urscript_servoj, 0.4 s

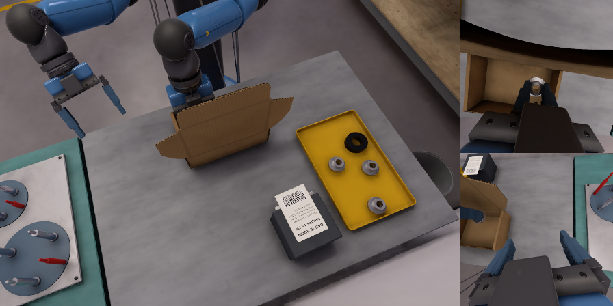R joints 28 -12 131 31 -92 -44, 437 -276 170, 58 27 -76, 42 -91 0, 94. L joints -41 14 101 -14 -103 46, 470 -52 121, 30 6 -95, 17 -98 0, 26. Torso joints 765. Base. Camera 829 -23 724, -41 4 -91, 19 98 -4
servoj([0.4923, -0.2062, 2.2936, 0.5448, -1.6121, -0.7677]) # right
rq_move(0) # right
servoj([-0.7144, 0.2409, 1.7576, -0.2476, -1.7948, 0.8086]) # left
rq_move(185) # left
set_torso([0.765])
set_base([0.000, 0.000, 0.0000])

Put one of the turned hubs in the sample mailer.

servoj([0.4941, -0.2057, 2.2924, 0.5469, -1.6126, -0.7692]) # right
servoj([-0.7326, 0.2354, 1.5451, -0.2403, -1.5806, 0.8782]) # left
rq_move(254) # left
set_base([0.000, 0.000, 0.0003])
